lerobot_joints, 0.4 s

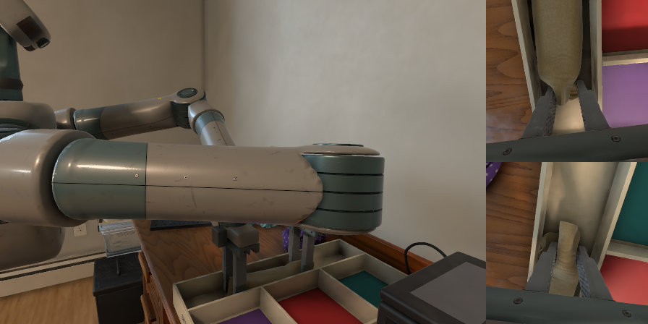R joints 91 40 -99 96 -89 83 -123, 626 -233 25, -4 0 -100, -1 -100 1, 32. L joints 105 -17 -113 91 104 -64 101, 443 -221 25, 2 0 -100, -1 -100 0, 32. Torso joints 581. Base. Camera 159 -708 423, 52 84 -18, 85 -52 2
{"right_j1.pos": 91.0, "right_j2.pos": 39.8, "right_j3.pos": -99.2, "right_j4.pos": 96.3, "right_j5.pos": -88.9, "right_j6.pos": 82.7, "right_j7.pos": -123.3, "right_grip.pos": 25, "left_j1.pos": 105.0, "left_j2.pos": -16.9, "left_j3.pos": -112.8, "left_j4.pos": 90.6, "left_j5.pos": 104.4, "left_j6.pos": -63.8, "left_j7.pos": 101.1, "left_grip.pos": 25, "t1.pos": 581.3, "forward.pos": 0.0, "left.pos": 0.0, "turn_left.pos": 0.0}

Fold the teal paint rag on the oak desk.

{"right_j1.pos": 92.2, "right_j2.pos": 39.9, "right_j3.pos": -98.6, "right_j4.pos": 96.4, "right_j5.pos": -87.9, "right_j6.pos": 83.9, "right_j7.pos": -123.4, "right_grip.pos": 25, "left_j1.pos": 106.2, "left_j2.pos": -16.4, "left_j3.pos": -111.4, "left_j4.pos": 91.2, "left_j5.pos": 105.3, "left_j6.pos": -64.8, "left_j7.pos": 101.0, "left_grip.pos": 25, "t1.pos": 581.5, "forward.pos": 0.0, "left.pos": 0.0, "turn_left.pos": 0.0}
